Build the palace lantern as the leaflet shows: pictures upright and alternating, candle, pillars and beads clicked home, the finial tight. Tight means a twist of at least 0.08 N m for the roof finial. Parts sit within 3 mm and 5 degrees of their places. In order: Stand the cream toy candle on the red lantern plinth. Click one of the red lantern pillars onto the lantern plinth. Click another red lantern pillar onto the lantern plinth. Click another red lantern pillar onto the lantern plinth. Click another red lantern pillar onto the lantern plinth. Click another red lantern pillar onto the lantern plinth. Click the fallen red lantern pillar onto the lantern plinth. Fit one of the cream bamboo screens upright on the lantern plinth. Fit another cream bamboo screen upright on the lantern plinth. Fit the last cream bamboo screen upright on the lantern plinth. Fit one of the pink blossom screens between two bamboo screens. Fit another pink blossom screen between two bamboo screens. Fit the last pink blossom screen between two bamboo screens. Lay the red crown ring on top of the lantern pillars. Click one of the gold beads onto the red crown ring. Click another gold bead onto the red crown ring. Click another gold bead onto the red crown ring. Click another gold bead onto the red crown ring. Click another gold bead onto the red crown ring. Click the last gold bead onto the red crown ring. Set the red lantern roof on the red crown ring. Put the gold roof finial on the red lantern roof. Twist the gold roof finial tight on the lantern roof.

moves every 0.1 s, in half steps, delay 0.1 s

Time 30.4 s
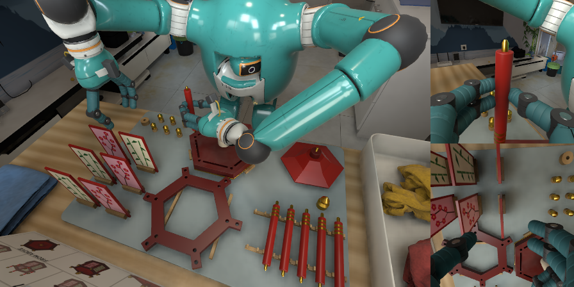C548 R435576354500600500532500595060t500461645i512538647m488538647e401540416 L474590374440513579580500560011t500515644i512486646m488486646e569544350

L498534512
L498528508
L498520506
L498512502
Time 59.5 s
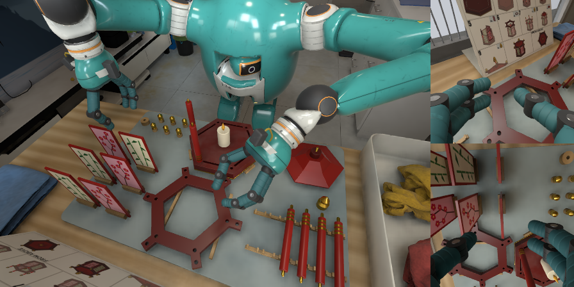C548 R435576354500600500532500595060t500461645i512538647m488538647e401539417 L498592307430555454443498582026t500522645i512479647m488479646e609554359

L546524514520488474500e506514502
L544516518516490476500e506510502
L540518520516492478500e506510502
L536512520514494482500e504508502
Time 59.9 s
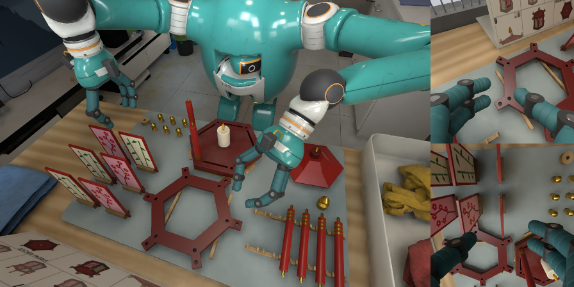C548 R435576354500600500532500595060t500461645i512538647m488538647e401540416 L507596310444570456436498577026t500522645i512479647m488479646e610556359

L528506518512498486500
L520508514508498488500e502506500
L514506508506498492500
L506502504
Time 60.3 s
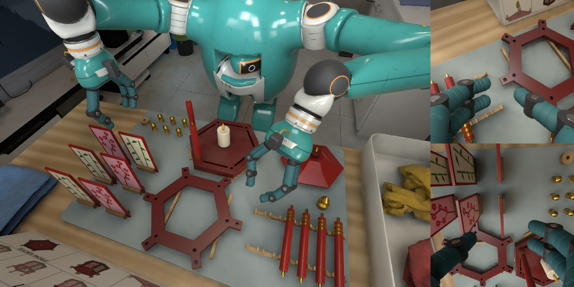C548 R435577354500600501532500595060t500461645i512538647m488538647e401540416 L514599314455580461434499575026t500522645i512479647m488479646e611558360

hold
hold
hold
L502506494504496494500t500497500i500503500m500503500
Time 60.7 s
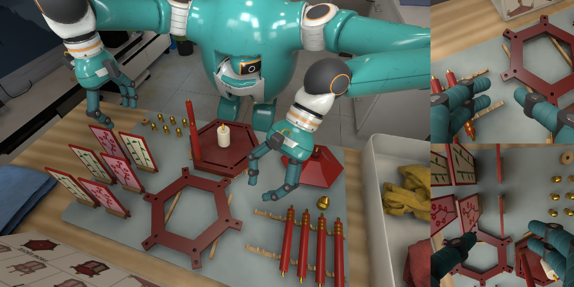C548 R435576354500600500532500595060t500461645i512538647m488538647e401540416 L515598314455581462434499575026t500522645i512479647m488479646e611558360

L504510486508490486500t500495499i500505499m500504499
L506514480512484480500t500498500i500503500m500502500
L508516476514478476500t500494499i500505499m500505499
L508520474516478474500t500487496i500510497m500511497
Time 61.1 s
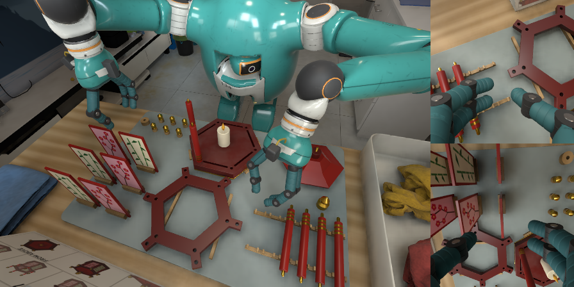C548 R435576354500600500532500595060t500461645i512538647m488538647e401540416 L516601311468588464427502569020t500519645i512482646m488482646e606558357

L508522472516478474500t500501501i500499501m500499501
L508522472516476474500i500496501
L508520472514476474500m500494502
L508520474514478474500t500504501
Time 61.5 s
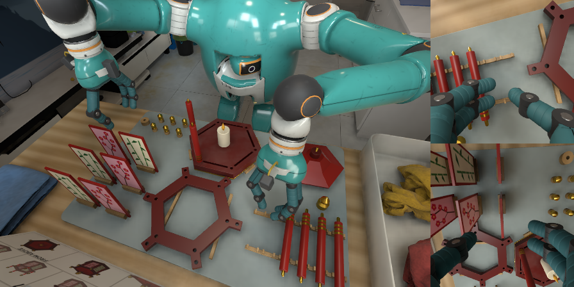C548 R435576354500600500532500595060t500461645i512538647m488538647e401540416 L519606304494596473417510554018t500518645i512483646m488482647e590558351

L508520474516478474500
L508522470516478474500
L508522470516478474500
L508522470514478472500
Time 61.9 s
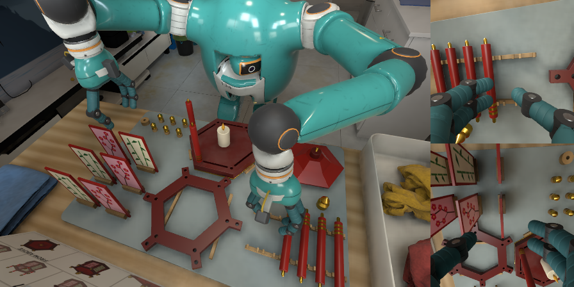C548 R435576354500600500532500595060t500461645i512538647m488538647e401540416 L521611299516598486412521542021t500520645i512482646m488482647e574558348

L508522472514478472500
L510526474512480476500
L514530480510484482500
L516534490506490490500
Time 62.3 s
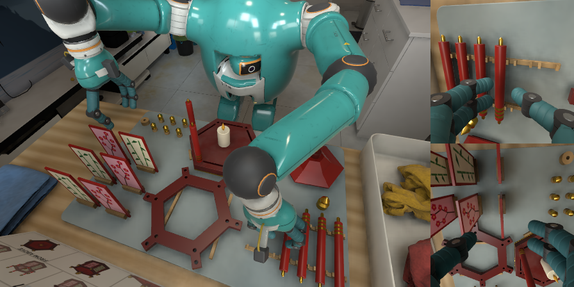C548 R435576354500600500532500595060t500461645i512538647m488538647e401540416 L524617294534594500411533532021t500520645i512482646m488482647e554562349

L516532496
L512526498
L506516498
L502508500
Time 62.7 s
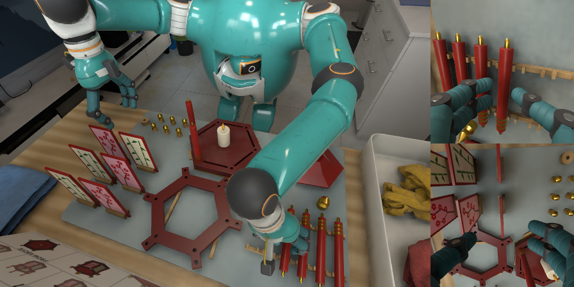C548 R435576354500600500532500595060t500461645i512538647m488538647e401540416 L526622293536593501411534531021t500520645i512482646m488482647e554564349

hold
hold
hold
L500502500
L500504500
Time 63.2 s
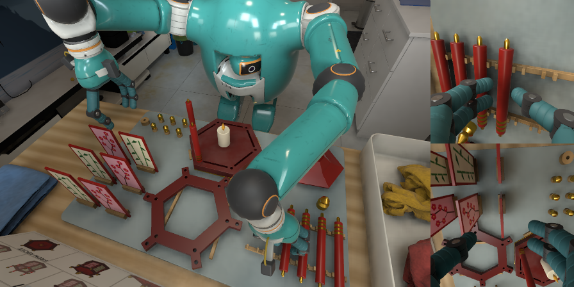C548 R435576354500600500532500595060t500461645i512538647m488538647e401540416 L526622293536593501411534531021t500520645i512482646m488482647e554565349

L500508500
L502510500
L504512500
L504512500
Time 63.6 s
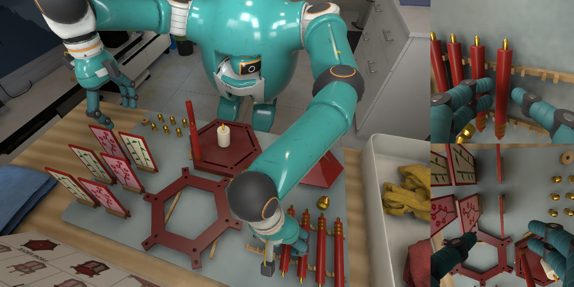C548 R435576354500600500532500595060t500461645i512538647m488538647e401540416 L527624293536593501411534531021t500520645i512482646m488482647e555566349

L504510500
L502508500
L502508500
L502506500
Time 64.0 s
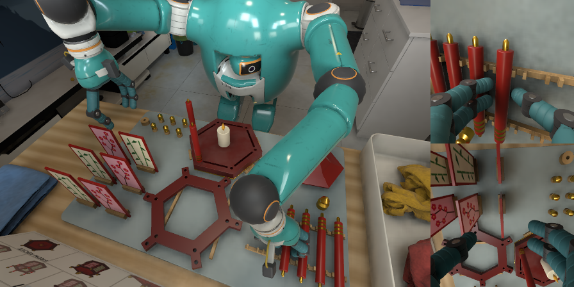C548 R435576354500600500532500595060t500461645i512538647m488538647e401540416 L527626293536593501411534531021t500520645i512482646m488482647e555566349

L502504500
hold
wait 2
Lt500495500i500505500m500505500
hold
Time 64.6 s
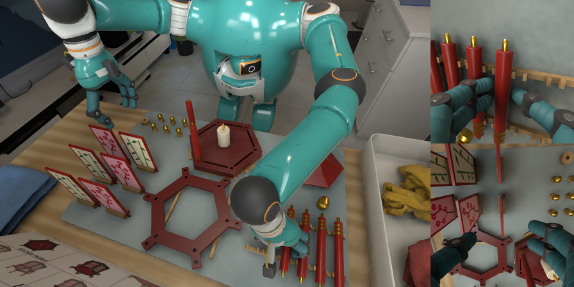C548 R435576354500600500532500595060t500461645i512538647m488538647e401540416 L527627293536593501411534531021t500520645i512482646m488482647e556567349

Lt500495500m500505500
Lt500497499i500502499m500503499
Lt500486494i500510496m500510496
Lt500477488i500517492m500518492
Lt500474486i500520491m500521491
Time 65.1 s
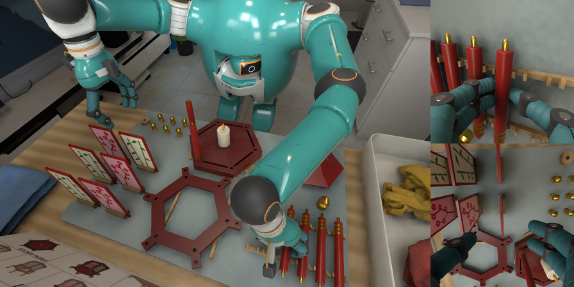C548 R435576354500600500532500595060t500461645i512538647m488538647e401540416 L527627293536593501411534531013t500516646i512485646m488485647e556567349

Li500520491m500520490
Li500521491m500521490
hold
hold
L496488500
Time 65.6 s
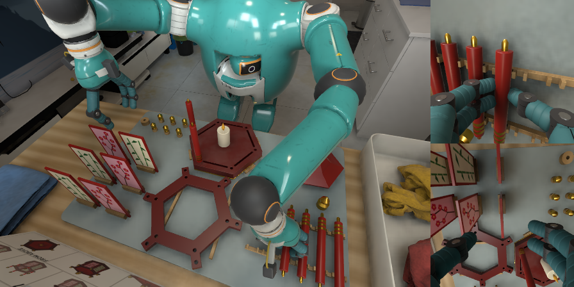C548 R435576354500600500532500595060t500461645i512538647m488538647e401540416 L527627293536593501411534531011t500514645i512486646m488486646e556567349

L492474502
L486458512494506508500
L486450522490512514500
L492446534486516520500
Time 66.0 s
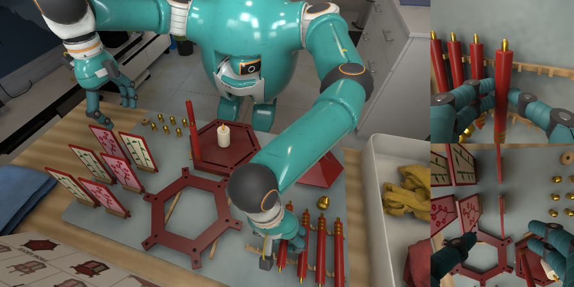C548 R434576354500600500532500595060t500461645i512538647m488538647e401540416 L525621295532595497411532532011t500514645i512486646m488486646e558564349

L492446542484518526500
L492446546484520528500
L492448546484522528500
L494452544484522526500
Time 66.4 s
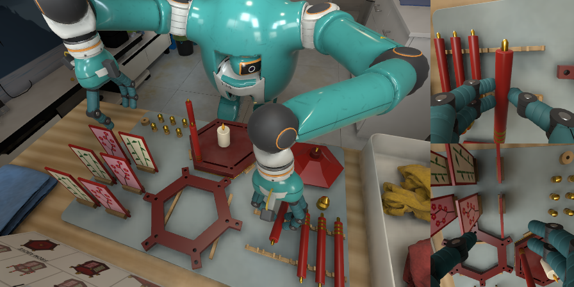C548 R435576354500600500532500595060t500461645i512538647m488538647e401540416 L523609304513597482411520542011t500514645i512486646m488486646e579558349

L496460540484520526500
L496470536484520526500
L496476532484520528500
L494480530484520528500
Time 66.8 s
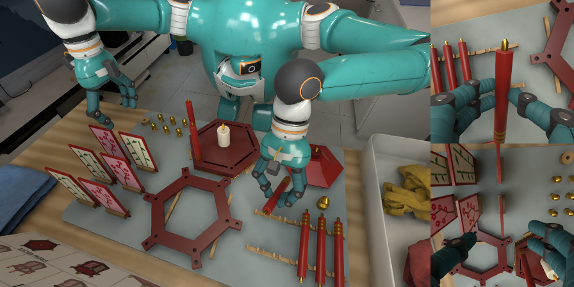C548 R435576354500600500532500595060t500461645i512538647m488538647e401540416 L521601312490594469416509554011t500514645i512486646m488486646e596555353

L496482530484522526500
L496482530484522526500
L496482528482522528500
L496482528482522528500
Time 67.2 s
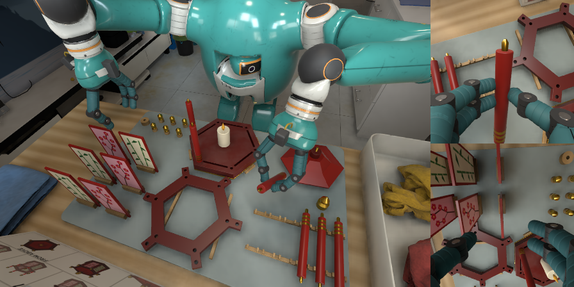C548 R435576354500600500532500595060t500461645i512538647m488538647e401540416 L520597318466586461425500566011t500514645i512486646m488486646e610555359

L496482528484520526500
L496482528484520526500
L496484528484520526500
L498486526484520524500
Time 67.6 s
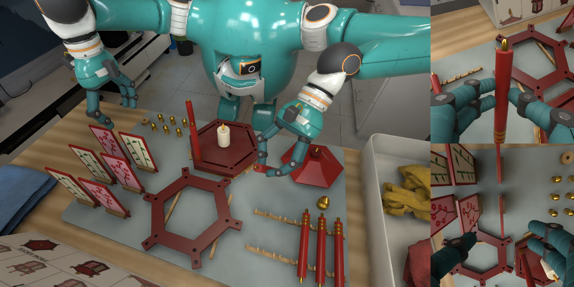C548 R435576354500600500532500595060t500461645i512538647m488538647e401540416 L518592324444571457436496577011t500514645i512486646m488486646e622555368

L498488520486516520500
L498492512492510514500
L498496506496506508500
L498500504498504504500
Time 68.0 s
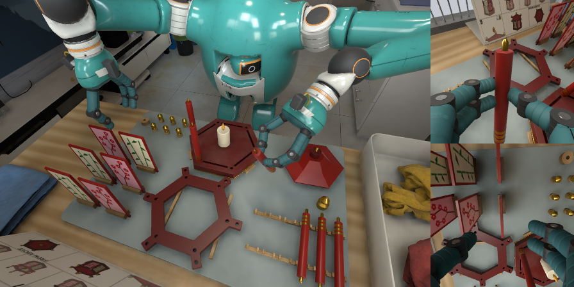C548 R435576354500600500532500595060t500461645i512538647m488538647e401540416 L518590328431559458445495583011t500514645i512486646m488486646e629553375

hold
hold
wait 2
L494498500498502502500
L486496504496506506500e496492498
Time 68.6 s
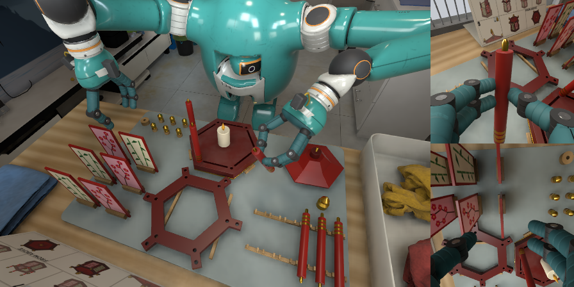C548 R435576354500600500532500595060t500461645i512538647m488538647e401540416 L517590328430559459446495584011t500514645i512486646m488486646e629553375

L478496508494510510500
L470492514492516514500e496490498
L466494520492520516500e494490496
L464486526490522520500e494488498
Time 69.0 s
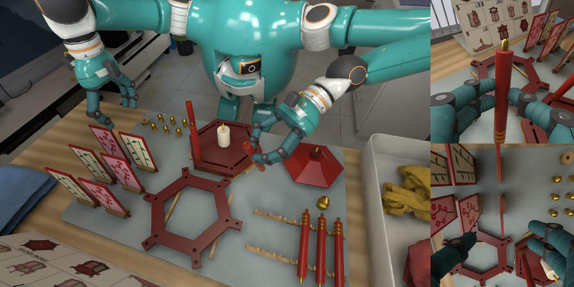C548 R435577354500600501532500595060t500461645i512538647m488538647e401540416 L512589330422551463454495589011t500514645i512486646m488486646e628552375

L464488532488524522500e494488498
Re500498502 L466486538488526524500e494488498
L472482544490528524500
L479484548490528524500
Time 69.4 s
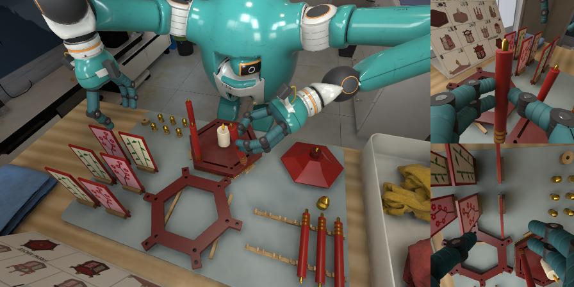C548 R435576354500600500532500595060t500461645i512538647m488538647e401540416 L504585338409534475472497596011t500514645i512486646m488486646e627549374

L487486548492526522500
L492488546494524518500
L494486542494522516500e494484498
L498492534496518514500
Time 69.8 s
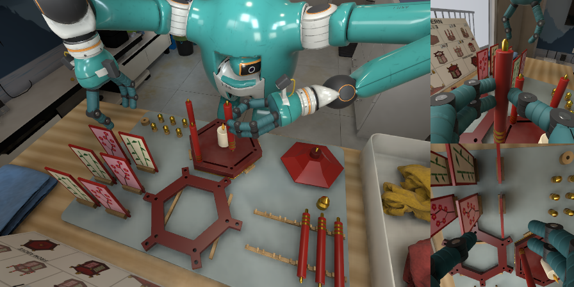C548 R435576354500600500532500595060t500461645i512538647m488538647e401539417 L501582348402519491491499600011t500514645i512486646m488487646e627547374

L500492524498512510500
L500500512500506506500e498496500
L500498504
hold
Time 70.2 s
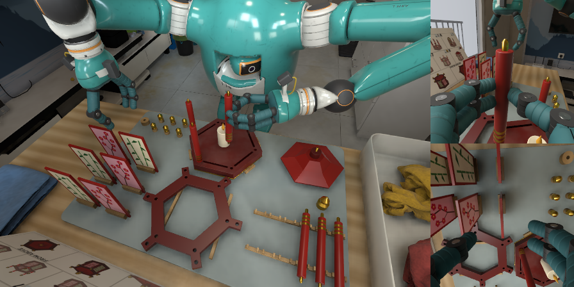C548 R435577354500600501532500595060t500461645i512538647m488538647e401539417 L501580353401512498498500600011t500514645i512486646m488487646e626546374

hold
hold
hold
L502500502500502500500
L510500514500508500500
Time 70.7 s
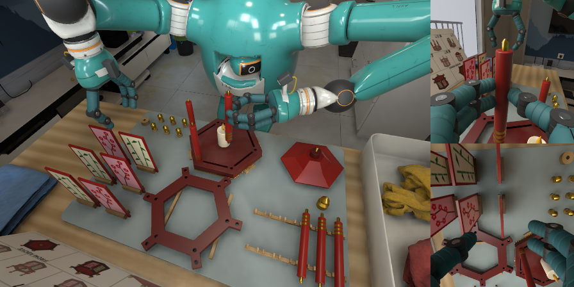C548 R435576354500600500532500595060t500461645i512538647m488538647e401539417 L501580353401512499499500600011t500514645i512486646m488487646e626545374

L522502530500518500500
L536504548500528500500
L543508560500534500500
L523514574500538498500
